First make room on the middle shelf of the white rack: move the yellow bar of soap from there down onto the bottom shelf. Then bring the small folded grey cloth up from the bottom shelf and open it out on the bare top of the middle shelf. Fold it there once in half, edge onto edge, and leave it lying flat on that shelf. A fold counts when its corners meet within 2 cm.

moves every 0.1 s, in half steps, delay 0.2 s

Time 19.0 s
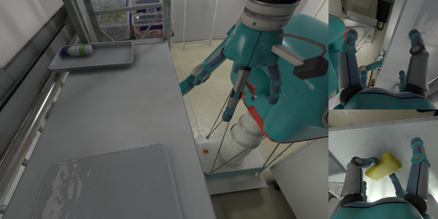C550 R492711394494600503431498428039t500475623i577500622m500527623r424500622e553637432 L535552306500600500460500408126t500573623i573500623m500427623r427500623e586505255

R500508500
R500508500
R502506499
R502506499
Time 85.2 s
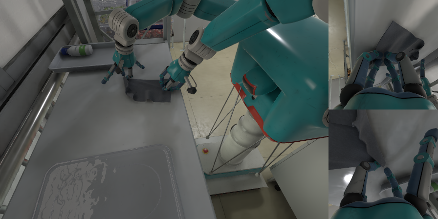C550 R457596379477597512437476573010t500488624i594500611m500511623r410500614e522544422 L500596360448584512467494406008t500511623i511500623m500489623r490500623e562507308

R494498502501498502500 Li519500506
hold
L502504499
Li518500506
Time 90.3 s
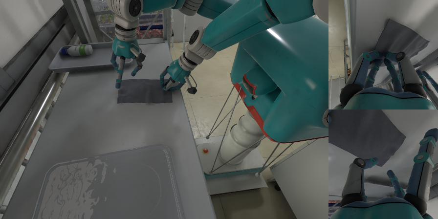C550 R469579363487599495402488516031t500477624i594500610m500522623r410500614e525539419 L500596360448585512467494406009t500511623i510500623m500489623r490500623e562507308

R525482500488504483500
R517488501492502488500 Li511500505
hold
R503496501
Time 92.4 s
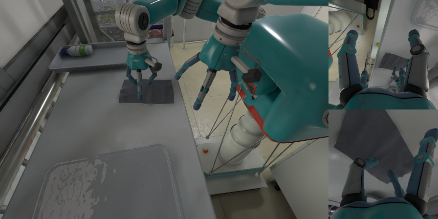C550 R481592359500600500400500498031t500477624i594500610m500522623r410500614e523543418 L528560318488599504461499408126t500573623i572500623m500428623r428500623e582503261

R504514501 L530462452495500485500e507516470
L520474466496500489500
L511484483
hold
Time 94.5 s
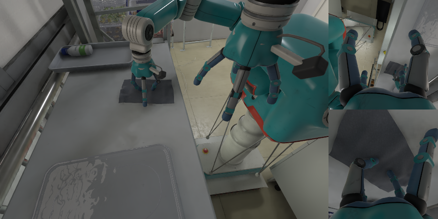C550 R483597359500600500400500497031t500478623i594500610m500522623r410500614e522545420 L535552306500600500461500408126t500572623i572500623m500428623r428500623e585505255

R502504499
R500504500
R500504500t500499500
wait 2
Rt500502499i502500498m500496499r494500495
Rt500508497i500500499m500488495r496500496
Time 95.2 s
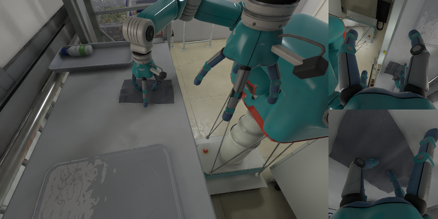C550 R483598359500600500400500497030t500478623i594500610m500522623r410500614e522545420 L535552306500600500461500408126t500572623i572500623m500428623r428500623e585505255

Rt500513494i497500502m500482491r499500499
R502502499t500512495i495500504m500483491r504500503
R502500499i496500503m500490495r504500503
R503500501t500501501i497500502m500499501r503500502
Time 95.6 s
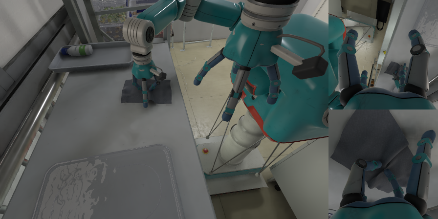C550 R483598359500600500400500497003t500490617i589500615m500506615r411500614e522546420 L535552306500600500461500408126t500572623i572500623m500428623r428500623e585505255

R503502501t500497503i498500501m500505505r502500501
R501504502t500496503m500506505
R500506500t500496504i503500498m500505505r498500498
Ri505500496m500505504r495500496
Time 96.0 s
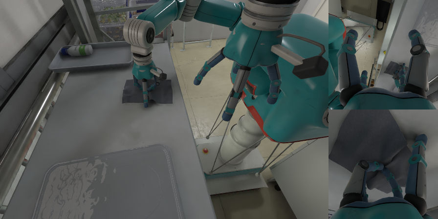C550 R483599359500600500400500497001t500491618i582500619m500506617r418500619e522546421 L535552306500600500461500408126t500572623i572500623m500428623r428500623e585505255

Rt500496504i506500496r494500496
R500506500t500494504i506500496m500508504
Rt500491504i511500492m500511505r491500493
R501504502t500490504i507500494m500512505r492500494
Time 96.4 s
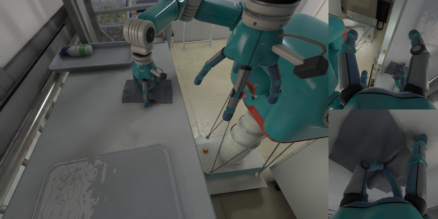C550 R483598359500600500400500497002t500492619i587500616m500507619r415500617e522546420 L535552306500600500461500408126t500572623i572500623m500428623r428500623e585505255

Rt500489505m500512505
Rt500489505i503500497m500512505
R502506499t500492504m500509504r497500497
Rt500498502i506500495m500501501r495500496
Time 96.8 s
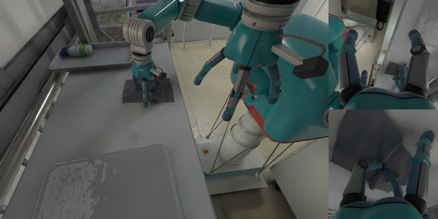C550 R483598359499600500400499497014t500487621i590500614m500514621r409500613e522545421 L535552306500600500461500408126t500572623i572500623m500428623r428500623e585505255

R502506499t500504499i504500496m500493497r497500497
Rt500508496i501500499m500486493r500500499
Rt500510495i497500502m500483491r504500503
Rt500508496i496500503r504500503
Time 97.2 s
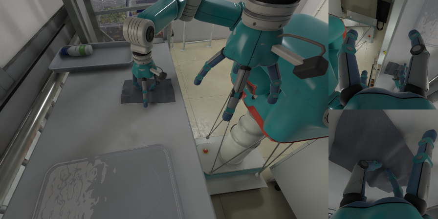C550 R483598359500600500400500497005t500490620i591500613m500509619r409500613e522546420 L535552306500600500461500408126t500572623i572500623m500428623r428500623e585505255

Ri497500502r503500502
Rt500505498i499500501
R503502501t500504499m500493497
R503504501t500502500i501500500m500496499r499500499
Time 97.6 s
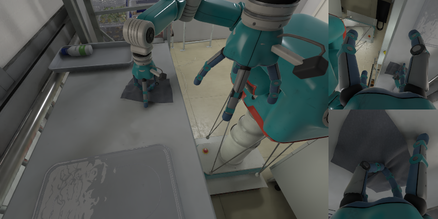C550 R483599359500600500400500497000t500494618i584500618m500504617r416500618e522546420 L535552306500600500461500408126t500572623i572500623m500428623r428500623e585505255

R500504500t500500501m500499500
Rt500499502m500500501
Ri499500500
Ri498500501m500499500r496500497
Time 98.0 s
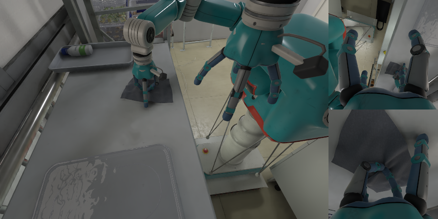C550 R483598359500600500400500497000t500494619i584500618m500505619r419500620e522546420 L535552306500600500461500408126t500572623i572500623m500428623r428500623e585505255

Rt500503499m500493497r495500497
Rt500507496i497500502m500487492
R501504502t500507496i497500502
Rt500507496r498500499
Rm500488492
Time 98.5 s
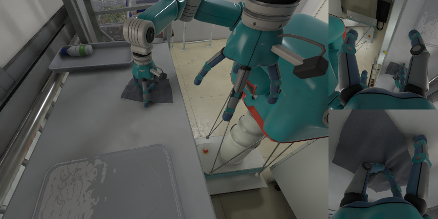C550 R483598359500600500400500497000t500495619i581500620m500504619r415500618e522546420 L535552306500600500461500408126t500572623i572500623m500428623r428500623e585505255

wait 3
R500490500
R502482499r501500500
R502474499
R503470501t500508495r502500501
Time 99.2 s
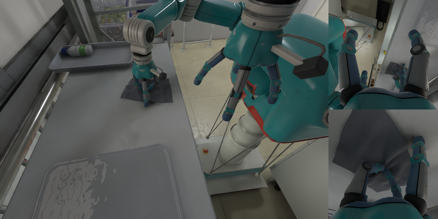C550 R483597359500600500400500497000t500495620i580500620m500503619r415500618e522545420 L535552306500600500461500408126t500572623i572500623m500428623r428500623e585505255

R503470501r504500502
R502478499t500496502i516500488m500505503r487500491
Rt500501500i513500491m500497499r489500492
Rt500507496i505500496m500490493r496500497
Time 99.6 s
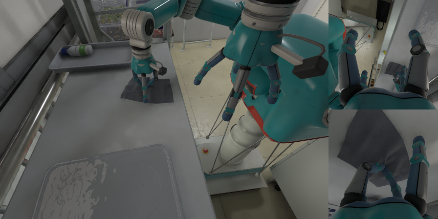C550 R483592359500600500400500497000t500495620i581500620m500504619r418500619e523543420 L535552306500600500461500408126t500572623i572500623m500428623r428500623e585505255

Rt500510494i495500503m500486491
Rt500508495i495500504m500488492
Rt500499499i501500500m500499498
R502498499500502500500t500487502i507500495m500514503r490500492
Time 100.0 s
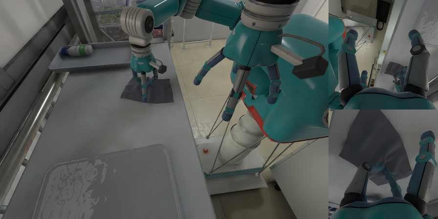C550 R483592359500600500400500497000t500495620i587500615m500503619r414500617e523543420 L535552306500600500461500408126t500572623i572500623m500428623r428500623e585505255

R501500502500504500500t500482503m500521505r491500493
R501502502500506500500
R501502502500508500500i504500497m500511502
R501502502500506500500i503500497
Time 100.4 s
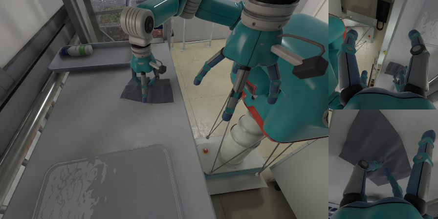C550 R483592359500600500400500499023t500481623i593500612m500517622r409500613e523543420 L535552306500600500461500408126t500572623i572500623m500428623r428500623e585505255

R500502500500504500500m500501500r497500497
R500500500500504500500
Rr497500497
Rr498500498
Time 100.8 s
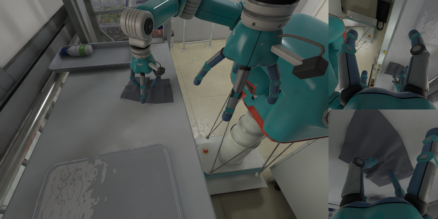C550 R483593359500600500400500504034t500476623i595500609m500523623r408500613e523544419 L535552306500600500461500408126t500572623i572500623m500428623r428500623e585505255

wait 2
R503498501t500497500m500504500r496500497
R504504501
R504510501
R503514501r497500497
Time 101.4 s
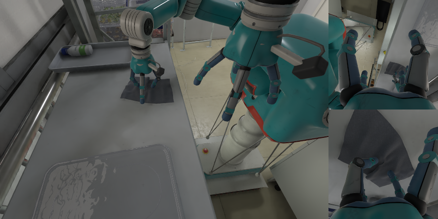C550 R483593359500600500400500504037t500475623i596500608m500525623r409500613e523544420 L535552306500600500461500408126t500572623i572500623m500428623r428500623e585505255

R503514501r497500497
R502510499r497500497
R502506499
R502504499
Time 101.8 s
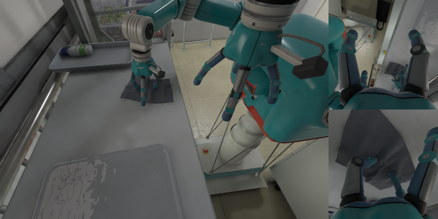C550 R483597359500600500400500504041t500473623i596500608m500527623r407500611e522545420 L535552306500600500461500408126t500572623i572500623m500428623r428500623e585505255

R503506501
hold
Rt500499500
hold
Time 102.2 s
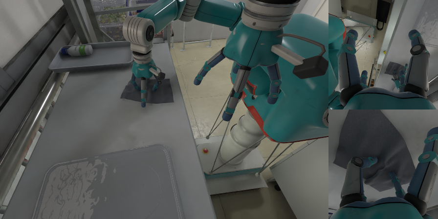C550 R484597359500600500400500504040t500474623i596500608m500527623r407500611e522546421 L535552306500600500461500408126t500572623i572500623m500428623r428500623e585505255

Rt500501500m500498500
Rt500508498i497500502m500489497r499500499
Rt500513495i495500504m500481492r501500501
Rt500514494i495500504m500480491r504500503
R502502499t500494503i501500499m500508503r498500499
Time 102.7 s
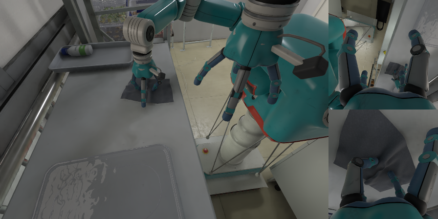C550 R483598359500600500400500504023t500481620i594500610m500518620r408500612e522546421 L535552306500600500461500408126t500572623i572500623m500428623r428500623e585505255

R502500499t500489505i504500497r496500496
R503496501t500488505i504500497r494500495
Rt500489504m500508503
Rt500491503m500506502
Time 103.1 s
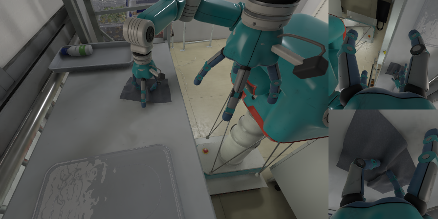C550 R484598359500600500400500504030t500478622i596500609m500522622r404500609e522546421 L535552306500600500461500408126t500572623i572500623m500428623r428500623e585505255

R502504499m500505502
Rt500493502m500505502
Rt500494502
hold
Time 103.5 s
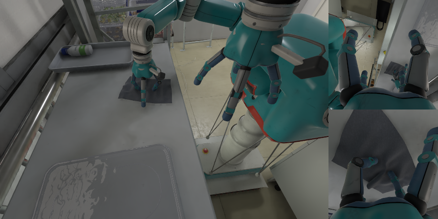C550 R483597359500600500400500504038t500474623i596500609m500525623r403500608e522546421 L535552306500600500461500408126t500572623i572500623m500428623r428500623e585505255

Rt500496502
R503504501
R503496501
R500490500t500497501
R496486501500502500500t500499501
R494488502t500503499m500498499
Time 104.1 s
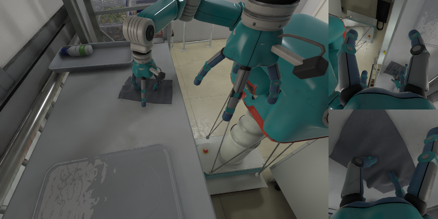C550 R483597359500600500400500504044t500471625i596500609m500528624r403500608e522546421 L535552306500600500461500408126t500572623i572500623m500428623r428500623e585505255

R492494503500502500500t500504499
R494500502
R499504503t500502499
R501506502m500499500
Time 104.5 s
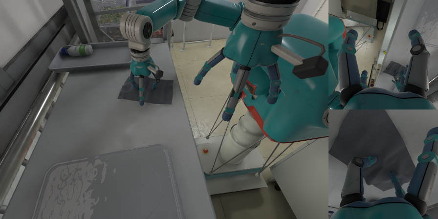C550 R482596359501600500400501506039t500473624i596500609m500526623r403500608e522546420 L535552306500600500461500408126t500572623i572500623m500428623r428500623e585505255

hold
hold
hold
R502494499
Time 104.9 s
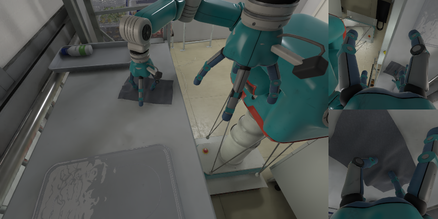C550 R482597360501600500400501506037t500475623i596500609m500525623r403500608e522546420 L535552306500600500461500408126t500572623i572500623m500428623r428500623e585505255

R502490499
R504488501501502502500
R507490502501506502500
R507494502501508502500
R506500500500506500500
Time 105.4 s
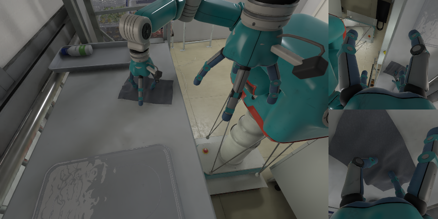C550 R482596360500600500400500507037t500475623i596500609m500525623r403500608e522545420 L535552306500600500461500408126t500572623i572500623m500428623r428500623e585505255

R504502501
R503504501
R503504501
R503506501
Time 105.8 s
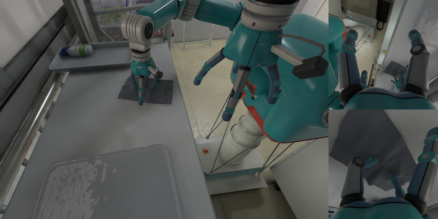C550 R483596360500600500401500510037t500475623i596500609m500525623r403500608e522545421 L535552306500600500461500408126t500572623i572500623m500428623r428500623e585505255

R500506500
R500506500
R503506501
hold
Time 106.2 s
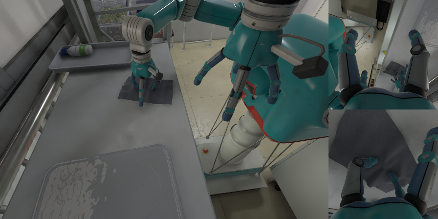C550 R483597360500600500401500510036t500475623i596500609m500525623r403500608e522546421 L535552306500600500461500408126t500572623i572500623m500428623r428500623e585505255

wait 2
Rt500501500m500498500
Rt500507498i498500502m500489496r502500502
Rt500512495i495500504m500481492r505500504
R500506500t500512495i495500504m500482492r507500505
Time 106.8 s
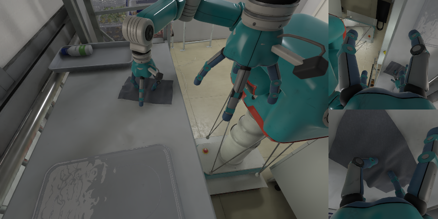C550 R483598360500600500401500510034t500476622i596500609m500524623r404500608e522546421 L535552306500600500461500408126t500572623i572500623m500428623r428500623e585505255

Rt500505498i495500504m500492497r505500504
R502500499t500499502i495500504m500502502r505500504
R503502501t500496503i495500504m500506504r506500504
Rt500496503i494500504m500506504
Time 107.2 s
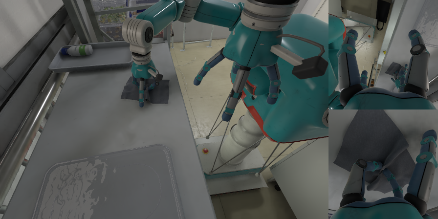C550 R483599360500600500401500510006t500488618i590500614m500508617r410500614e522547421 L535552306500600500461500408126t500572623i572500623m500428623r428500623e585505255

Rt500496504i497500502m500504503
R500506500i500500499m500504503
Ri502500499m500504503r499500499
R503506501t500494503i505500496m500506503r495500497
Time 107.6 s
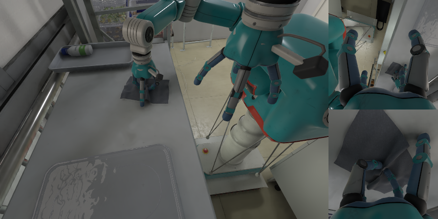C550 R483598360500600500401500510010t500488619i585500617m500511620r416500617e522547421 L535552306500600500461500408126t500572623i572500623m500428623r428500623e585505255

Rt500491503i508500494m500509503r491500494
Rt500490503i505500496m500510503r489500492
R500506500t500490504m500510504
R500506500t500490504m500510504
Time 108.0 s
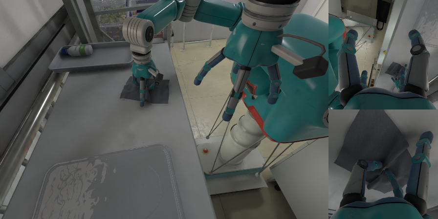C550 R483598360500600500401500510016t500485620i591500613m500514620r408500612e522546421 L535552306500600500461500408126t500572623i572500623m500428623r428500623e585505255

Rt500496503i504500496m500503502
R503506501t500501500i502500498m500496499r501500501
Rt500506498i499500501m500490496r504500503
Rt500506497i496500503m500489495r507500505
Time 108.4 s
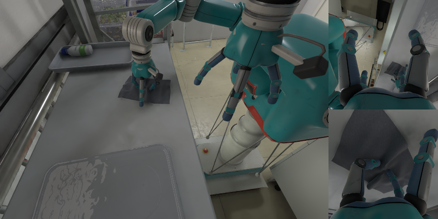C550 R483598360500600500401500510021t500483621i593500611m500517621r404500609e522546421 L535552306500600500461500408126t500572623i572500623m500428623r428500623e585505255

Rt500508497i495500504m500487494r505500504
Rt500506498i495500504m500490495r505500504
Rt500503500i495500503m500495498r506500504
R502502499t500499502m500500501
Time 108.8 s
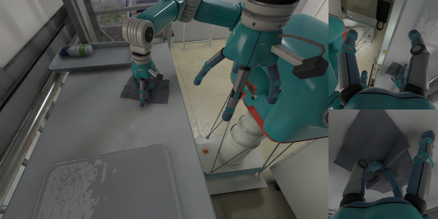C550 R483599360500600500401500510000t500491618i588500615m500505617r410500614e522547421 L535552306500600500461500408126t500572623i572500623m500428623r428500623e585505255

R500504500t500498502i498500502m500502502r506500504
Rt500498503i496500502m500503503r506500503
Rt500497503i497500502m500503503
Rt500496504i499500500m500503503r501500500
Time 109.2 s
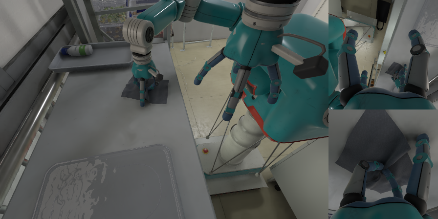C550 R483599360500600500401500510001t500492618i585500617m500506618r416500618e522547421 L535552306500600500461500408126t500572623i572500623m500428623r428500623e585505255

Rt500496503i502500499m500503502r497500498
Rt500495504i506500496m500505503r492500496
Rt500493503i511500493m500508503r490500494
Rt500492504i510500492m500509504r488500491
